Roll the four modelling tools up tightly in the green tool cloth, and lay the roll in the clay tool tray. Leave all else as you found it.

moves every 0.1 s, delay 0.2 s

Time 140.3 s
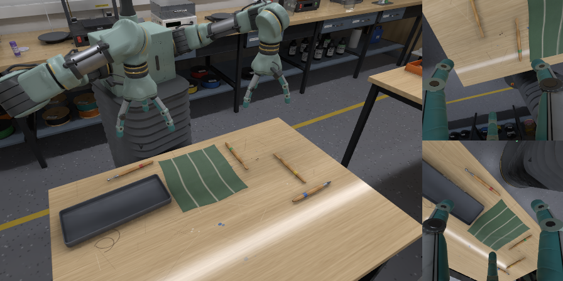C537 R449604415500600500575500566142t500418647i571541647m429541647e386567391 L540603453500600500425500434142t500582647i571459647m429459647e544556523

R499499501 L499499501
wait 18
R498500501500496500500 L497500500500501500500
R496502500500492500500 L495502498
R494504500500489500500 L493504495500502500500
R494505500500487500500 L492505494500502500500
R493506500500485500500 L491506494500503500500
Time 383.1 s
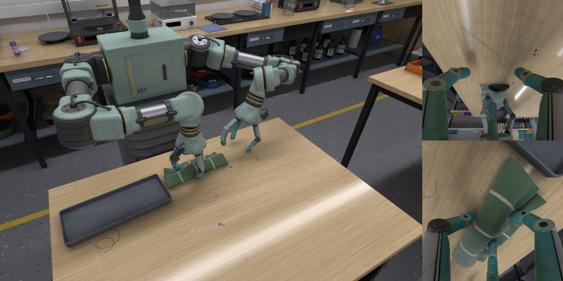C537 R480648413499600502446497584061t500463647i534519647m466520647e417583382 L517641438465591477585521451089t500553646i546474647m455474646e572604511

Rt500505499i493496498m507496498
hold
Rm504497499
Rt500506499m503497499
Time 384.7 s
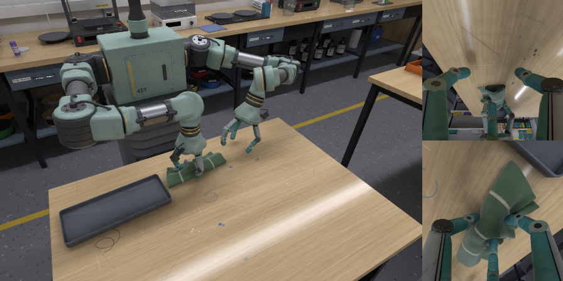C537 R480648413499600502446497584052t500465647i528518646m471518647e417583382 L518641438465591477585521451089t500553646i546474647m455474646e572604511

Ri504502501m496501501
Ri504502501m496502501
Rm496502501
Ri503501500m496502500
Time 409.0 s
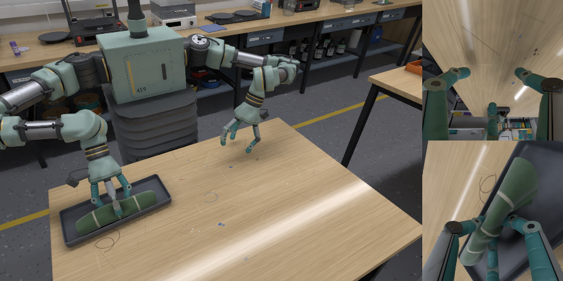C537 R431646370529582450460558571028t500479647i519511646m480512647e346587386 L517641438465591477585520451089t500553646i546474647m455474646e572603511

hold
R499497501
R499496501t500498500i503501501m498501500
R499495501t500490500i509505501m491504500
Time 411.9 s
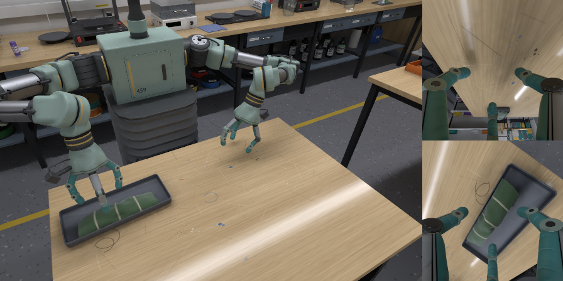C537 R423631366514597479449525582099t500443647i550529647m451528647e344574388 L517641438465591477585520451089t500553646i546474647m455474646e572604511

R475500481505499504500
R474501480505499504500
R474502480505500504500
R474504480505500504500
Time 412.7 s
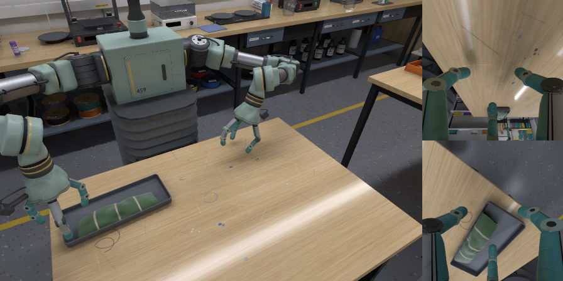C537 R404634351505600493447509584100t500442647i550529647m450529647e339575391 L517641438465591477585520451089t500553646i546474647m455474646e572604511

R481507486503499503500
R483506488503500503500
R486504490503500502500
R492502494
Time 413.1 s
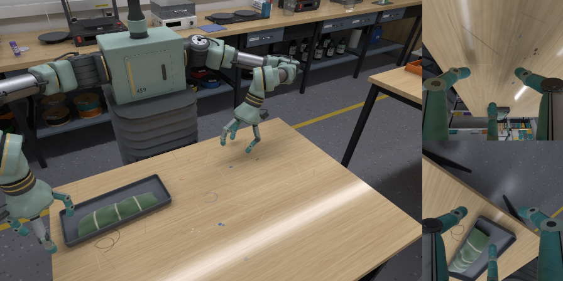C537 R396637346502600499446502584100t500442647i550529647m450529647e340576390 L517641438465591477585520451089t500553646i546474647m455474646e572604511

R496500498
hold
hold
hold
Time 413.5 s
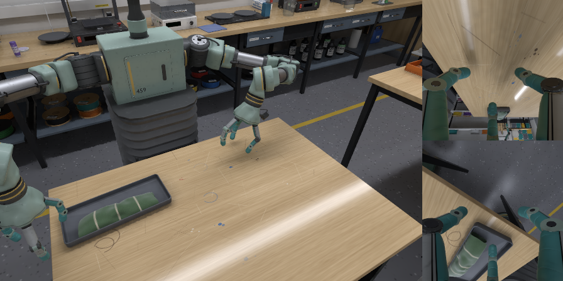C537 R394638344501600500446500584100t500442647i550529647m450529647e340576390 L517641438465591477585520451089t500553646i546474647m455474646e572604511

R499494502t500492500i507504500m492504500 L501494502t500508500i507496500m493496500
R498488503t500487500i511506500m489506500 L501489503t500510500i509495500m491495500
R497483505t500489500 L502483504t500509500
R497480507500500501500 L502481505
R497478507 L503478506
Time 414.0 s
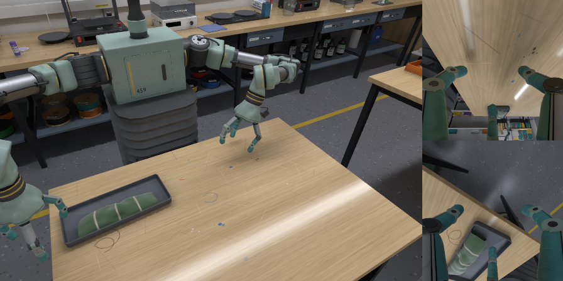C537 R394635344501600500446500584121t500431647i559534647m441534647e339574391 L518638438465591477585520451107t500562646i553469647m447469647e572602511

R497477507 L503477506
R496476506 L503476506
R496476506 L503476507
R497477506 L503477506
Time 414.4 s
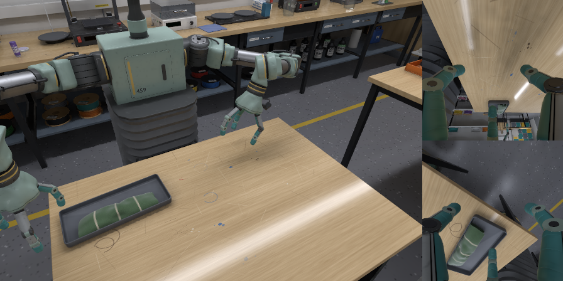C537 R392627347500600500446500584125t500429647i561535647m439535647e338571392 L519630440465591477585520451109t500563647i554469647m446469646e573598512

R497478507 L502478506
R497481506 L502482505
R497484505 L502485505
L501490504
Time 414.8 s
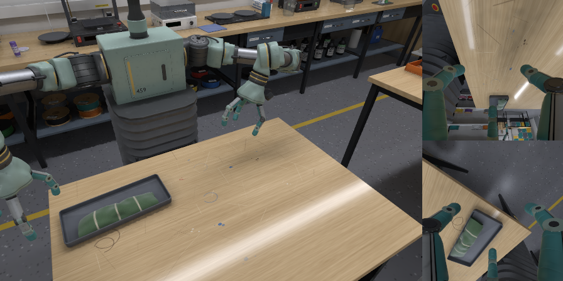C537 R391619349500600500446500584125t500429647i561535647m439535647e337568394 L520622442465591477585520451109t500563647i554469647m446469646e573594512

R499495502
hold
hold
hold
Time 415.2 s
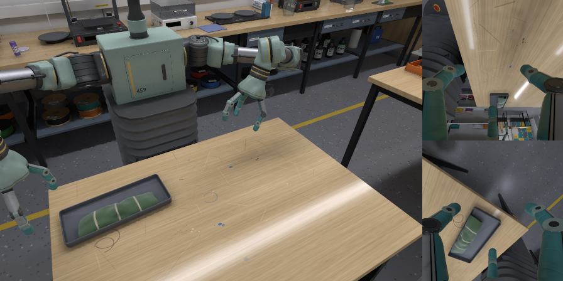C537 R391617349500600500446500584125t500429647i561535647m439535647e337567394 L520620443465591477585520451109t500563647i554469647m446469646e573593512

hold
hold
hold
hold
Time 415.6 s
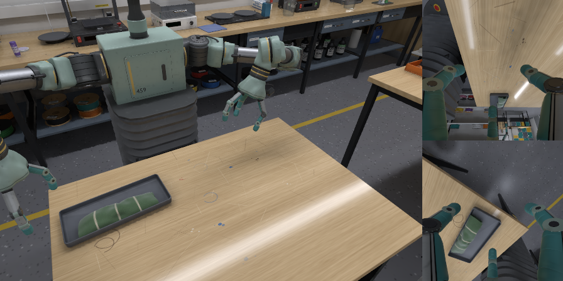C537 R391617349500600500446500584125t500429647i561535647m439535647e337567394 L520620443465591477585520451109t500563647i554469647m446469646e573593512

hold
hold
hold
hold
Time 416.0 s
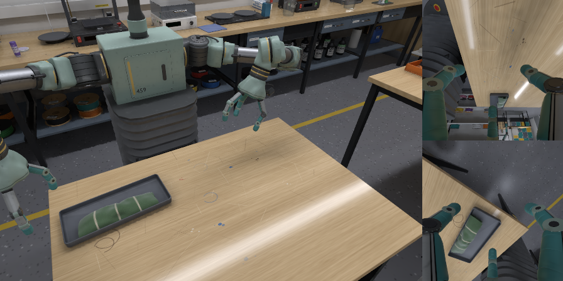C537 R391617349500600500446500584125t500429647i561535647m439535647e337567394 L520620443465591477585520451109t500563647i554469647m446469646e573593512

done
